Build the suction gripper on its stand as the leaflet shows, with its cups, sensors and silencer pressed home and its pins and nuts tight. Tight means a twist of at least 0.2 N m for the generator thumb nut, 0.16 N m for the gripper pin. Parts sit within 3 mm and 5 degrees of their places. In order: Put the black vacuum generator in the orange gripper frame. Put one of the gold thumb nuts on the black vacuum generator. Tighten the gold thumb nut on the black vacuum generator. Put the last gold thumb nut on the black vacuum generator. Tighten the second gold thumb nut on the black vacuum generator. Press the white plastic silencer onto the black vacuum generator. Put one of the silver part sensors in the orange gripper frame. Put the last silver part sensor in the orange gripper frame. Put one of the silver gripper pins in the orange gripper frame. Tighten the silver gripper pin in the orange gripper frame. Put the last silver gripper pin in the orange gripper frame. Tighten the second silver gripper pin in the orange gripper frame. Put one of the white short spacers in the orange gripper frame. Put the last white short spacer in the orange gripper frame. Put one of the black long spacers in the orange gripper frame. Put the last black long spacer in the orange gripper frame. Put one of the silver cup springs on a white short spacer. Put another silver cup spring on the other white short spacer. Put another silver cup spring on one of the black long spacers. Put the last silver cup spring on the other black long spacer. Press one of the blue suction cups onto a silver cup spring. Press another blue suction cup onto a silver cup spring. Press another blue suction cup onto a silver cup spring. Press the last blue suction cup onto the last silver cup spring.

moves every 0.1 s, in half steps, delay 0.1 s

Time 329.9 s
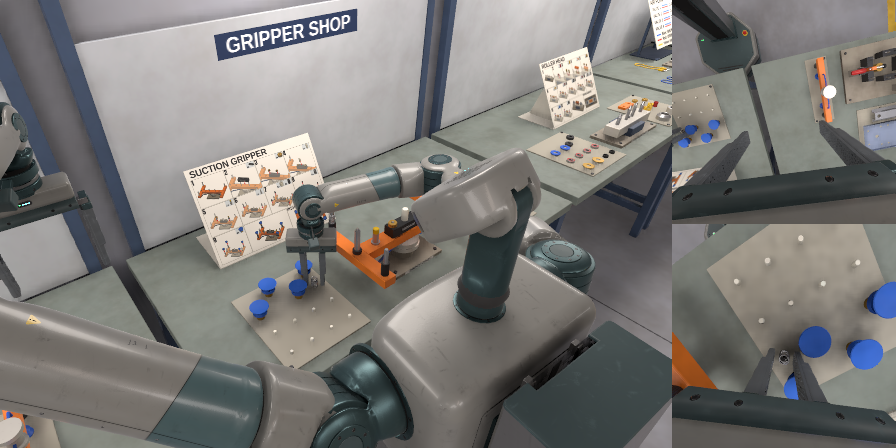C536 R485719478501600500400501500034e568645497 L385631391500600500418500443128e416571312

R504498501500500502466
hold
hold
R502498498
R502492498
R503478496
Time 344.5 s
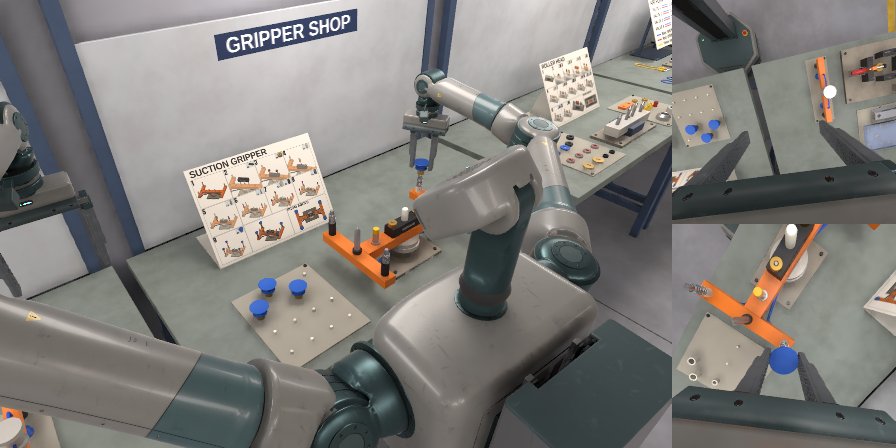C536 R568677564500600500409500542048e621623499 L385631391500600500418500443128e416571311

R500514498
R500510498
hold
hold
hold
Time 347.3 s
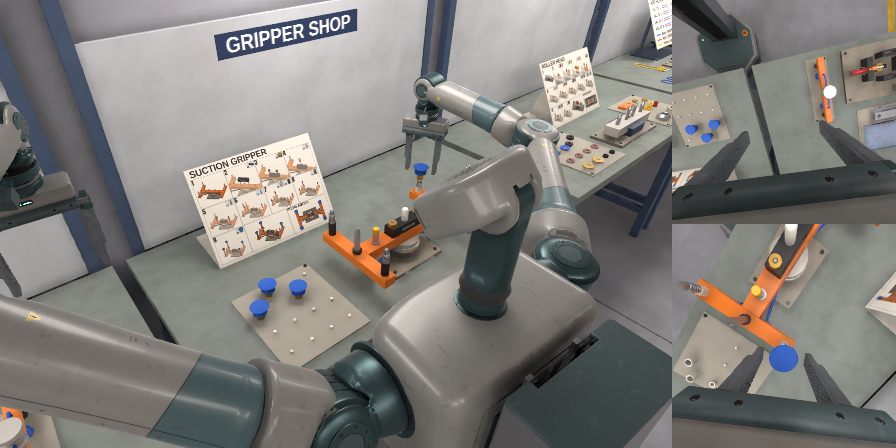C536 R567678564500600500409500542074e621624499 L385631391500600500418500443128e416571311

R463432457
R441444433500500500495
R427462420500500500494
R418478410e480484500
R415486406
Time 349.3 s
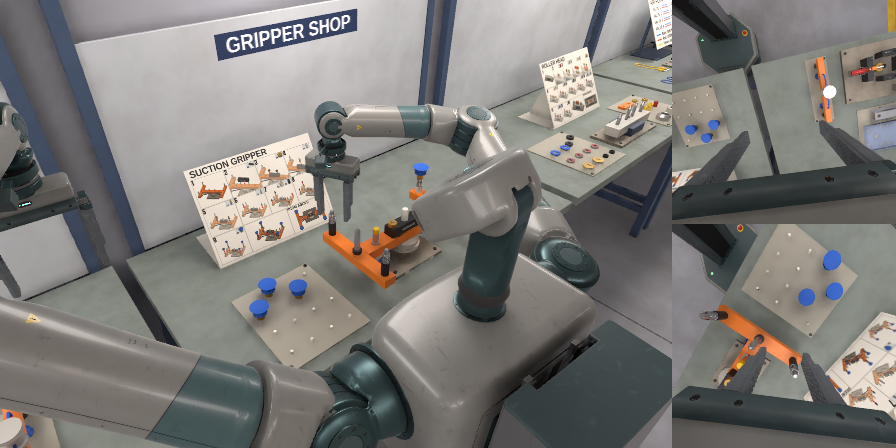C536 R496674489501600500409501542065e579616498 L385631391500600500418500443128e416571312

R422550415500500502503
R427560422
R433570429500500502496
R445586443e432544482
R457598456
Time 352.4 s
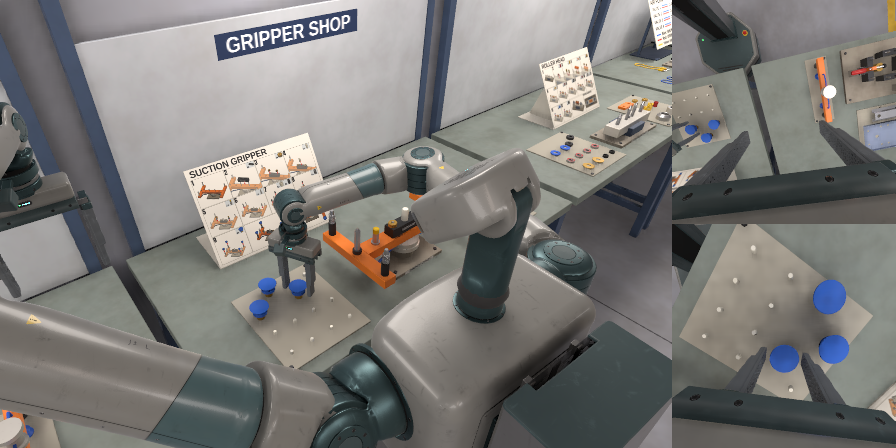C536 R475716468500600500409500542064e556638493 L385631391500600500418500443128e416571312

R502498498500500500460
R502498498500500500460
R502498498500500500460
R502498500500500500490
R502490500500500500490
R502474500500500500490
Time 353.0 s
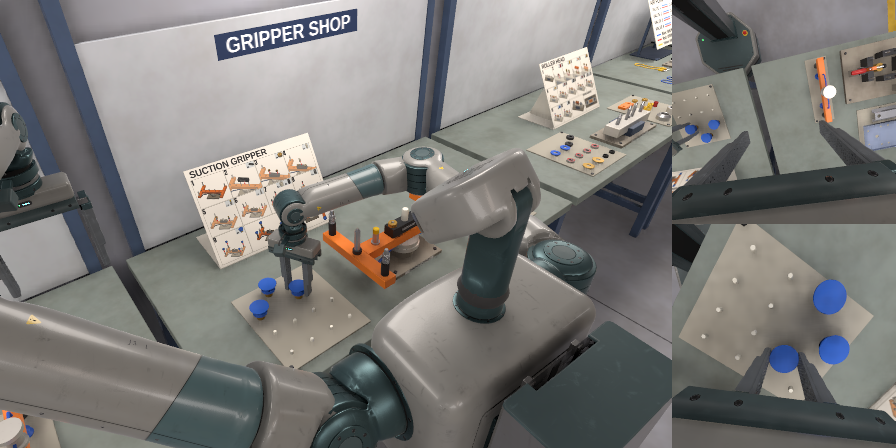C536 R475716468500600499409501542048e556638493 L385631391500600500418500443128e416571312

R504450499
R506426499
R512404500
R516386503
R527378507
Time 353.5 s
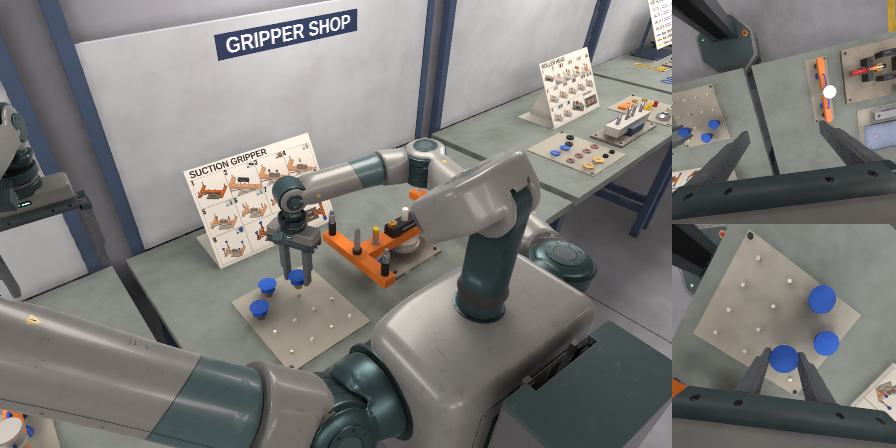C536 R476702469500600500409500542048e558629493 L385631391500600500418500443128e416571312

R538378513e534428504
R553384522
R564392528
R580406532
R593420537
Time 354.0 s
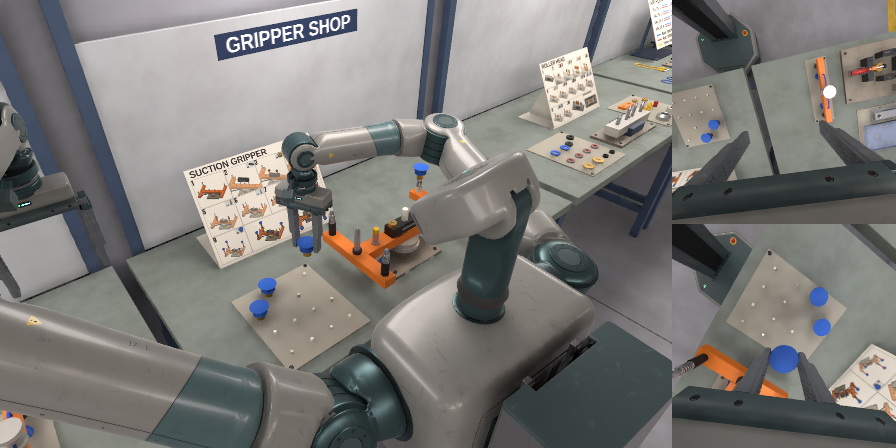C536 R484679472500600500409500542048e566617495 L385631391500600500418500443128e416571312

R604436543
R611452548
R615468551e611494514
R617486549e614502512
R618498547e615510506
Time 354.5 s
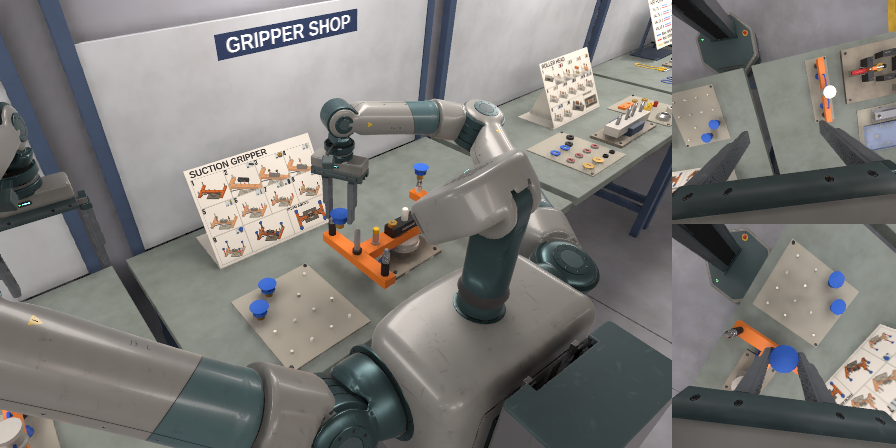C536 R506665482500600500409500542048e589611498 L385631391500600500418500443128e416571312

R619504548
R619508548
R622504546
R622504544
R624500546e616520478
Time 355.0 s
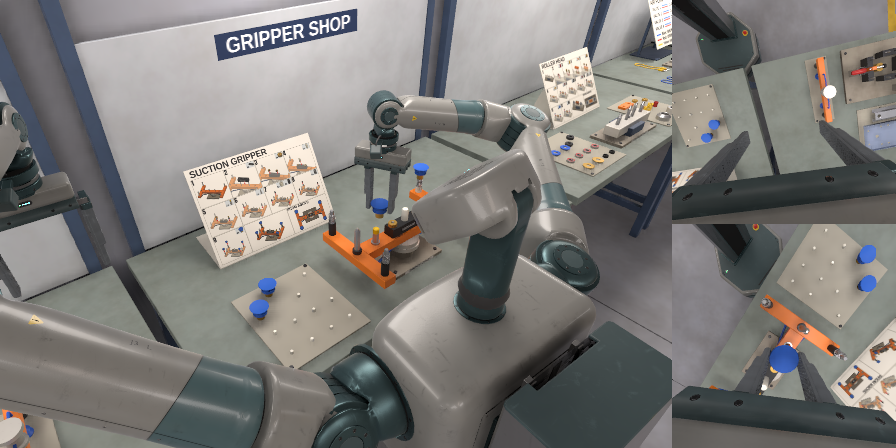C536 R532666493500600499409500542048e615615498 L385631391500600500418500443128e416571312

R623500550e610518473
R619500552e603518470
R619502552e597522467
R619504552e592524464
R621508550e591526459
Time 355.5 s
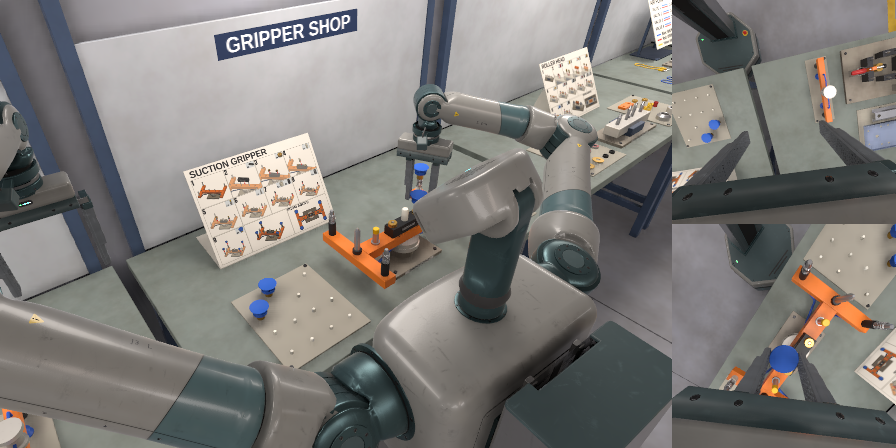C536 R559667504500600499409500542048e641620492 L385631391500600500418500443128e416571312

R623512548e587528457
R626514547e583528454
R622516546e575526455
R612520542e565522457
R599522538
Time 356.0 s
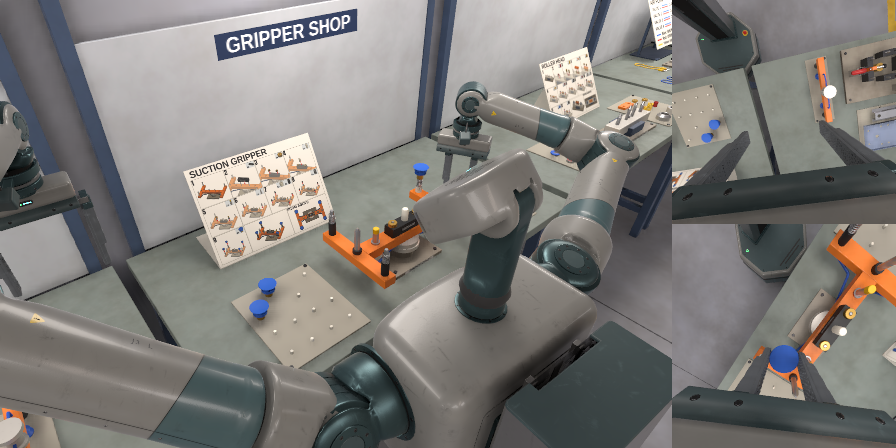C536 R586670515500600499409500542048e661626481 L385631391500600500418500443128e416571312

R576524528
R554522518
R531518510
hold
hold
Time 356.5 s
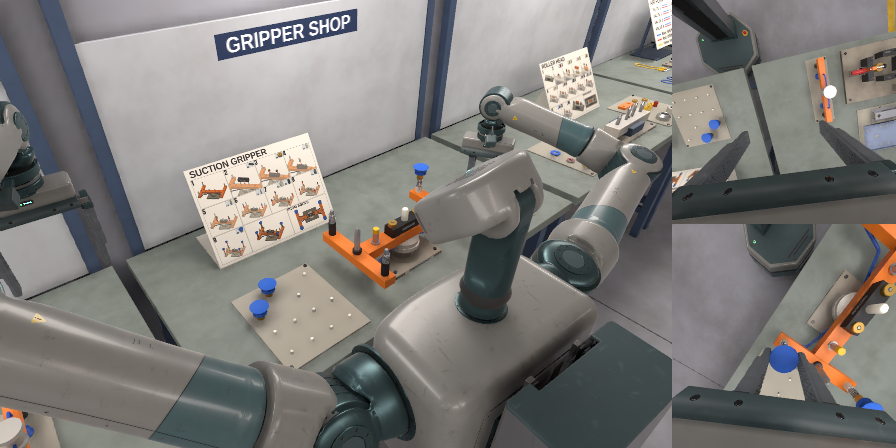C536 R602675521500600499409501542048e669630475 L385631391500600500418500443128e416571312

hold
hold
hold
R499498496
hold
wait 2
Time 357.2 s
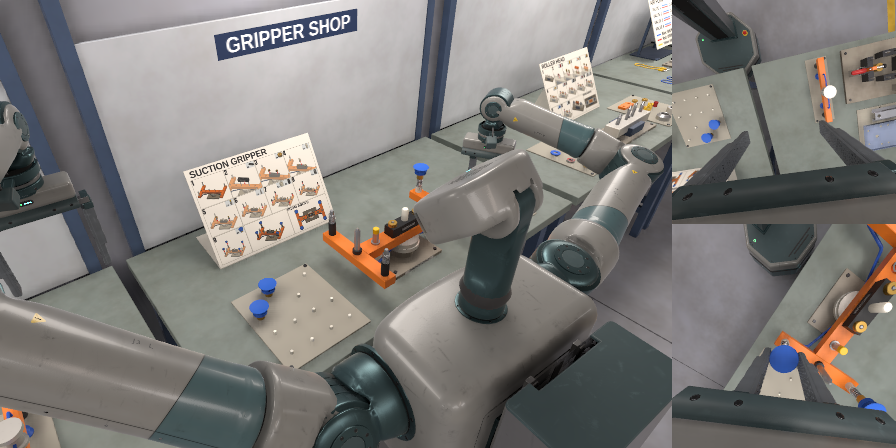C536 R602676521500600499409501542048e670630475 L385631391500600500418500443128e416571312

R498500498
R496502497
R496506497
R498508498
R500512498
R500514500
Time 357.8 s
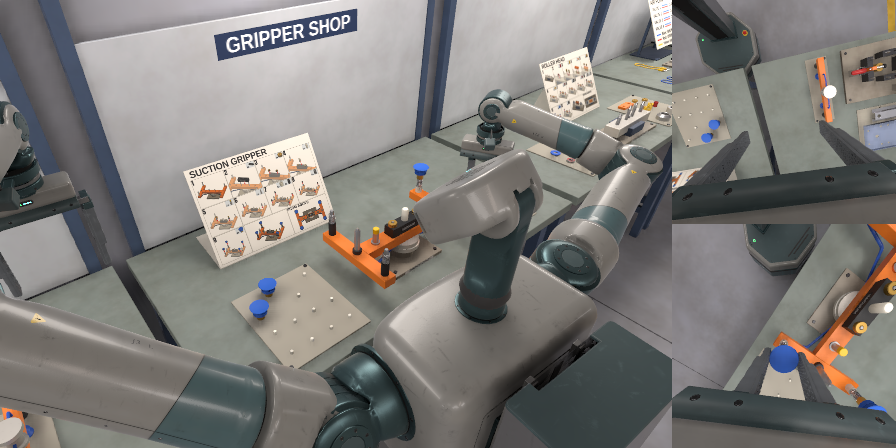C536 R602677521500600499409501542048e670630475 L385631391500600500418500443128e416571312

R500510500
hold
hold
hold
R498504498
R496508497
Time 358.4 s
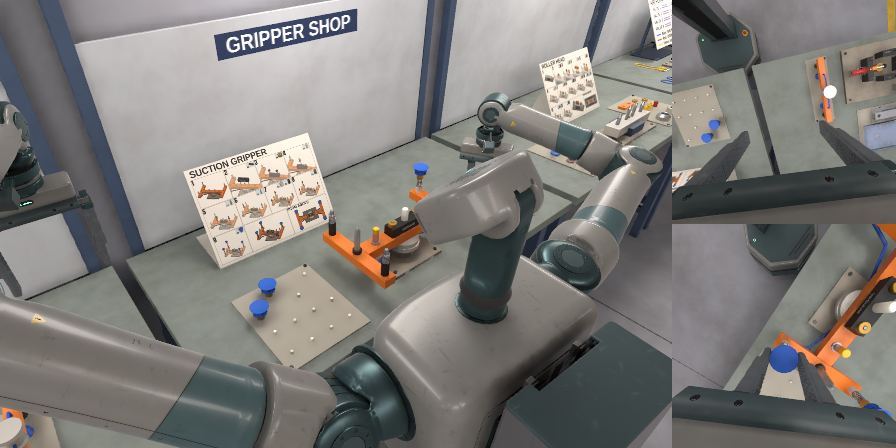C536 R602679522501600499409501542048e670631475 L385631391500600500418500443128e416571312

R498512498
R498510498
R498510498
hold
hold
hold
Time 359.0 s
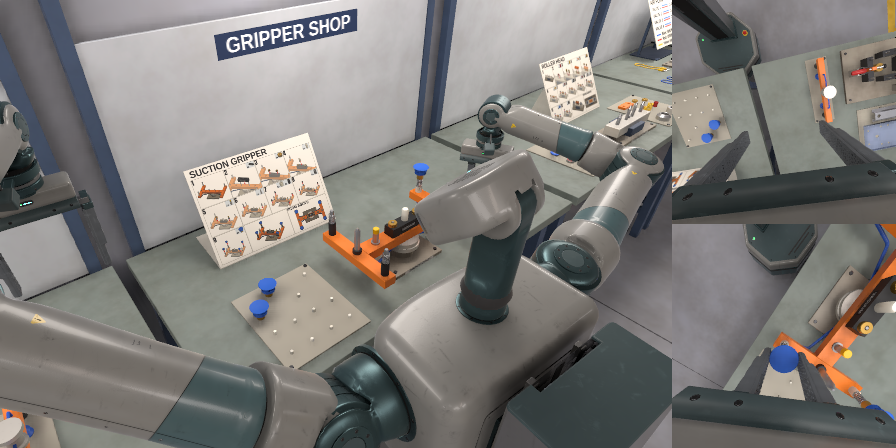C536 R602680522501600500409501542048e670631475 L385631391500600500418500443128e416571312

R497502495
R499496496
R499494496
hold
hold
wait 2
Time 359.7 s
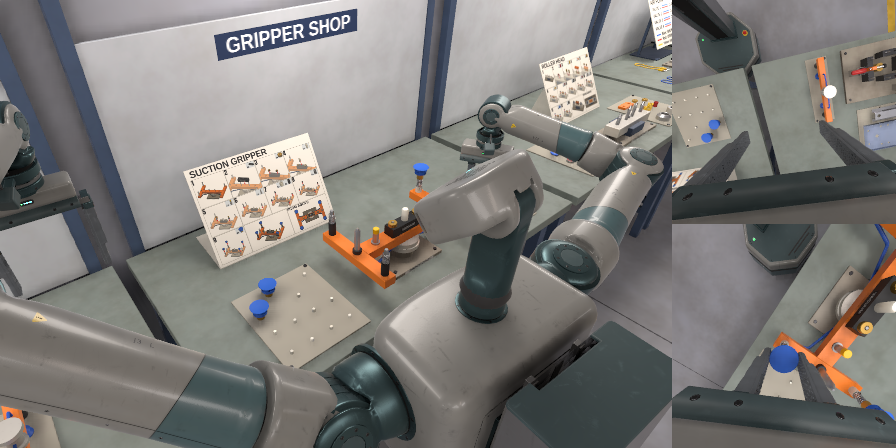C536 R602680522501600499409501542048e670631474 L385630391500600500418500443128e416571312

R497494495500498500526
hold
hold
R500498498
R502494498
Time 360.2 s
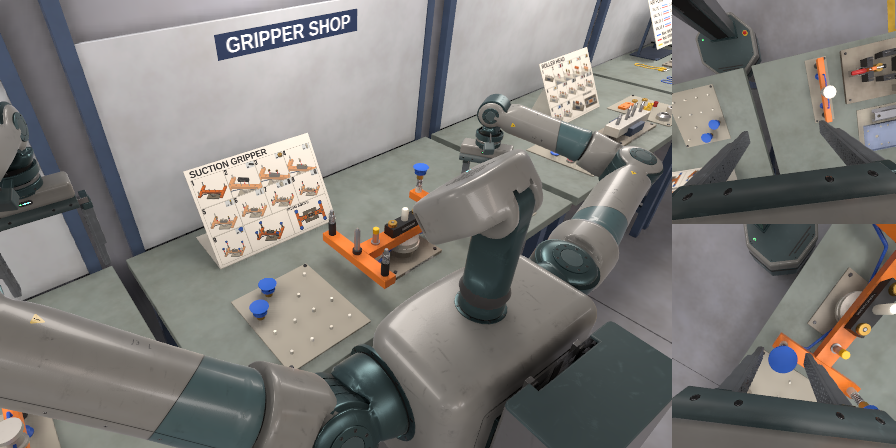C536 R602680521501600499409501541074e670631475 L385631391500600500418500443128e416571312

R502476498
R496452497
R481428493502500500503
R458418484500500500497
R426436473500500500500
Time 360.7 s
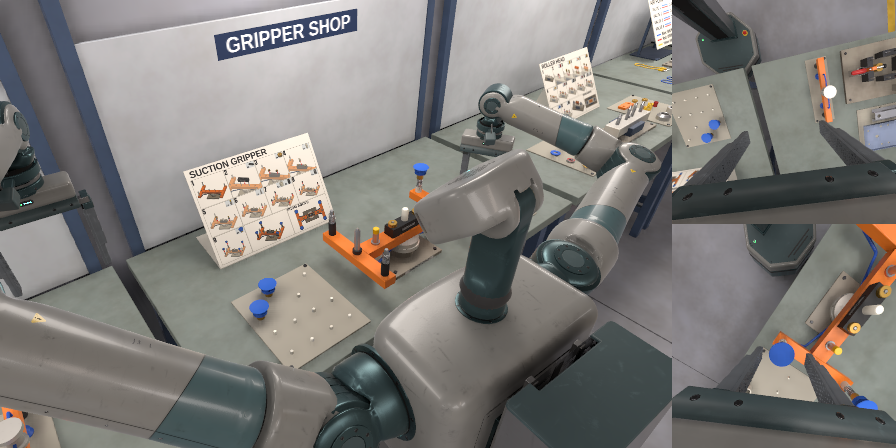C536 R600671521500600500409500542076e668629476 L385631391500600500418500443128e416571312

R399462464e437468544
R382488457
R378498454
R376504454
R376506454500500502503
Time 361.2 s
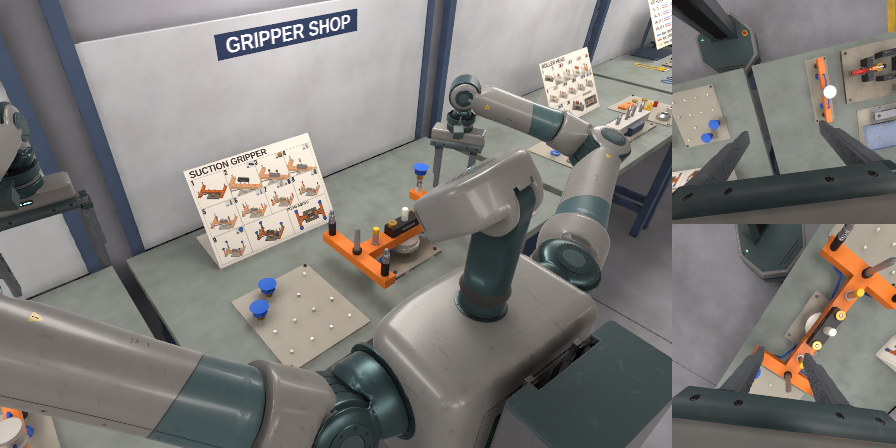C536 R577665513501600500409501542071e655623485 L385631391500600500418500443128e416571312

R374508453e403480544
R373506451500500502495e395478540
R373506451e390478537
R375506451500500502494e387484533
R376506455e383486528
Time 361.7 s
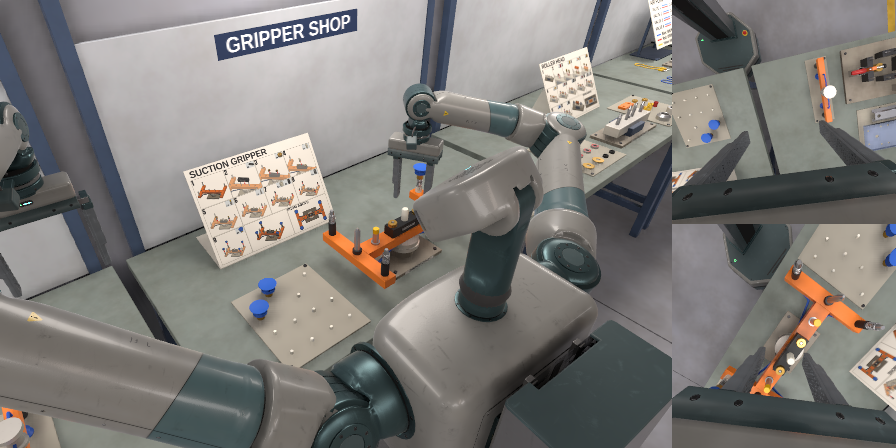C536 R548667503501600500409501542067e633618495 L385631391500600500418500443128e416571312

R377508460e380488521
R379508460
R380508456
R379508450
R377508448500500502503
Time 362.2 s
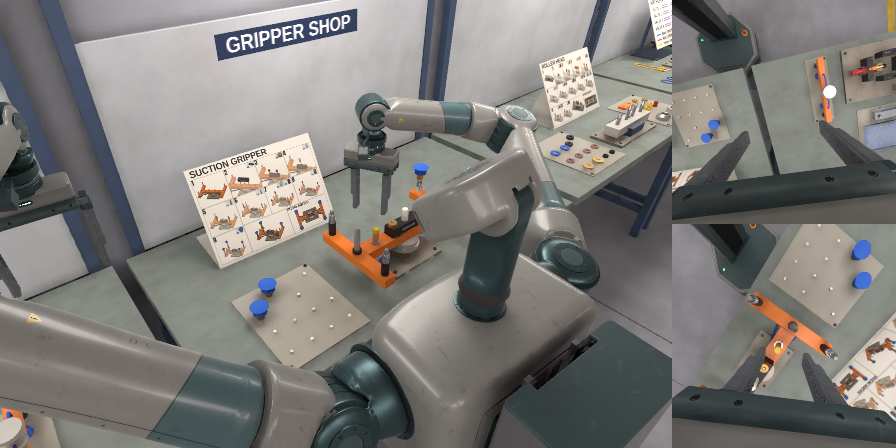C536 R520669494501600499409501542067e606615499 L385631391500600500418500443128e416571312

R377510450
R379510452502500500494e373494483
R379510452e374494478
R377508452502500502500e375496470
R377508452e374502463
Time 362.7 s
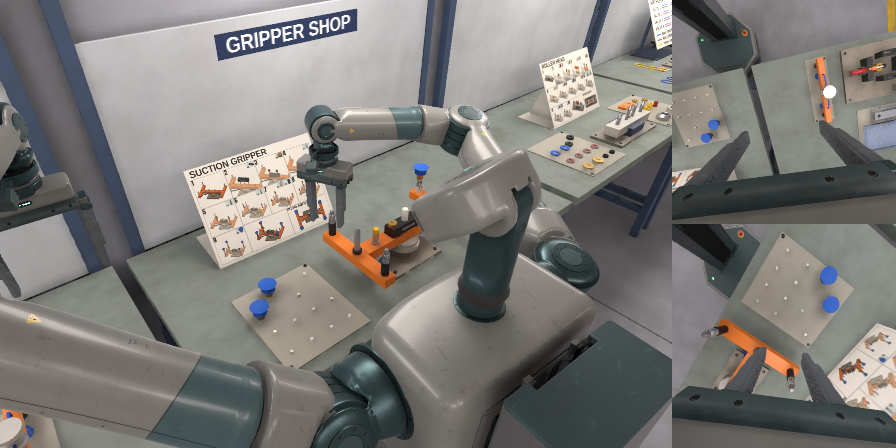C536 R489671482501600500409501542064e572614496 L385631391500600500418500443128e416571312

R378510454e376506457
R378514456e377508452
R381524459
R398552466
R420582471
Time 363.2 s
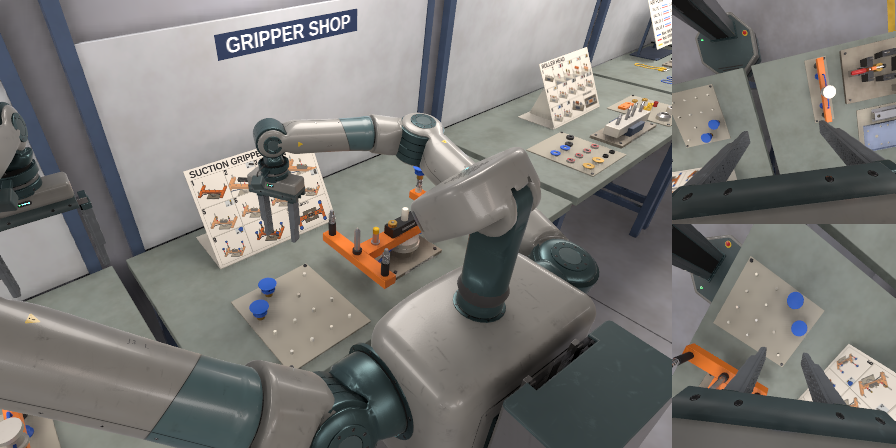C536 R464675473501600500409501542064e550615488 L385631391500600500418500443128e416571312

R446608482
R467618490
R484612497
R492598499
R498576500
